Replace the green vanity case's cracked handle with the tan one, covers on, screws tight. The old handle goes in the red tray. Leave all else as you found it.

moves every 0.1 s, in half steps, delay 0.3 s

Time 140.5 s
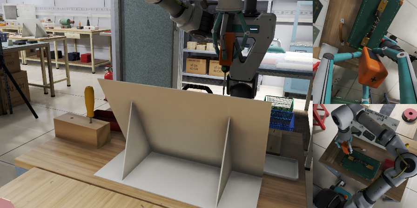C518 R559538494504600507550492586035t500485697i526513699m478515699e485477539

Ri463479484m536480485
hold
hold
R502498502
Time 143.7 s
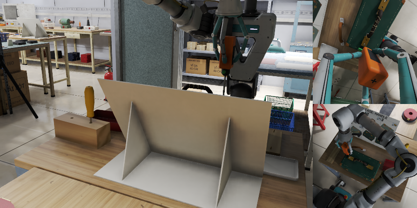C518 R559541494505600507550491586035t500485696i525514699m477515699e484478538

hold
hold
R502508502
hold
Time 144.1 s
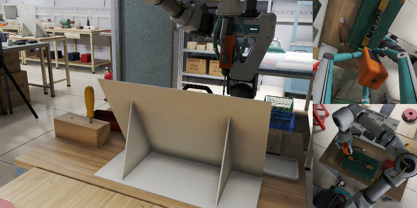C518 R559540494505600507550491586035t500485696i525514699m477515699e484478538

hold
hold
hold
R502508500
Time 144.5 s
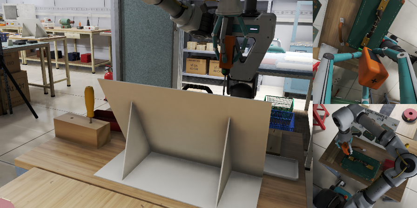C518 R559540494505600507550491586035t500485696i525514699m477515699e484478539

hold
hold
hold
hold
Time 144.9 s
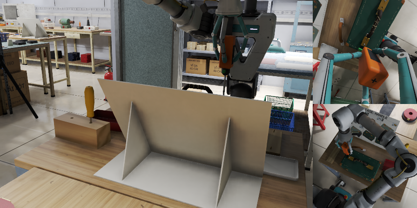C518 R559540494505600507550491586035t500485696i526513699m477515699e484478539

hold
hold
hold
hold
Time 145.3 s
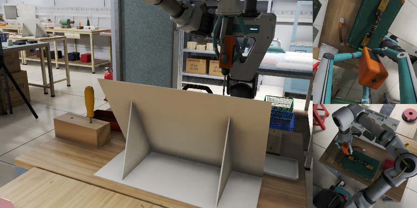C518 R559540494505600507550491586035t500485696i526513699m477515699e484478538

hold
hold
hold
hold
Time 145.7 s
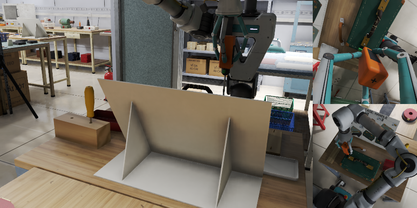C518 R559540494505600507550491586035t500485696i526513699m477515699e484478538

hold
hold
hold
hold
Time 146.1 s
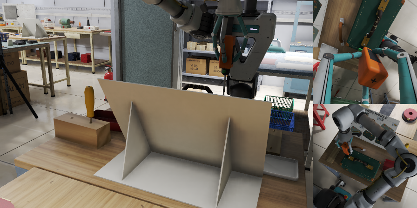C518 R559540494505600507550491586035t500485696i526513699m477515699e484478538

R502510502
hold
hold
hold
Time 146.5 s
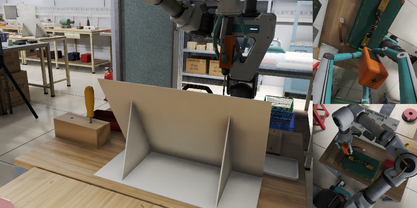C518 R559540494505600507550491586035t500485696i526513699m477515699e484478538

R502508500
hold
hold
hold
